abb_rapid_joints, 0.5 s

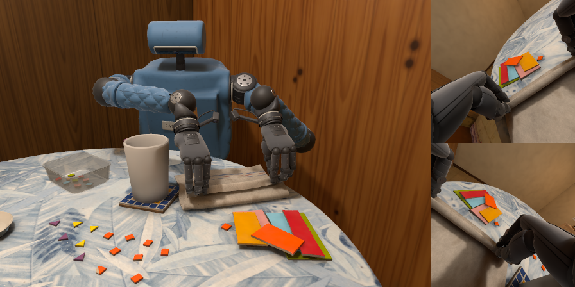R joints 116 -8 -95 57 -116 60 -125, 724 138 808, 10 3 -99, 94 33 11, 0, tips 17 35 124, 24 51 125, 6 52 125, -13 48 121. L joints 68 41 -28 113 28 -104 48, 659 321 810, 11 4 -99, -93 -34 -12, 0, tips 17 -37 124, 24 -53 126, 6 -52 125, -13 -48 121. Torso joints 120. Camera 1354 215 1140, -94 -6 -33, -6 100 0
T_ROB_R: MoveAbsJ [115.8,-7.9,-94.9,57.4,-115.6,60.2,-125.1], vmax, fine, tool0;
T_ROB_R: g_MoveTo 0.0;
T_ROB_R: Set_thumb [16.6,35.5,124.1];
T_ROB_R: Set_index [23.8,51.4,125.2];
T_ROB_R: Set_middle [5.6,51.6,124.8];
T_ROB_R: Set_ring [-12.6,47.9,121.1];
T_ROB_L: MoveAbsJ [68.2,40.9,-27.6,112.9,28.2,-104.3,48.0], vmax, fine, tool0;
T_ROB_L: g_MoveTo 0.0;
T_ROB_L: Set_thumb [16.9,-36.7,124.3];
T_ROB_L: Set_index [23.9,-52.5,125.6];
T_ROB_L: Set_middle [5.6,-51.9,124.8];
T_ROB_L: Set_ring [-12.6,-47.8,121.1];
Set_torso [120.1];

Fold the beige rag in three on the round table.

T_ROB_R: MoveAbsJ [112.7,-3.2,-93.9,68.8,-125.9,61.4,-116.2], vmax, fine, tool0;
T_ROB_R: g_MoveTo 16.5;
T_ROB_R: Set_thumb [16.7,25.8,123.4];
T_ROB_R: Set_index [25.4,66.7,125.4];
T_ROB_R: Set_middle [5.6,66.4,124.8];
T_ROB_R: Set_ring [-14.3,65.4,121.6];
T_ROB_L: MoveAbsJ [62.3,43.0,-27.7,119.4,24.6,-101.7,51.5], vmax, fine, tool0;
T_ROB_L: g_MoveTo 16.5;
T_ROB_L: Set_thumb [16.9,-25.9,123.7];
T_ROB_L: Set_index [25.0,-65.5,125.2];
T_ROB_L: Set_middle [5.6,-66.7,124.7];
T_ROB_L: Set_ring [-14.3,-65.4,121.7];
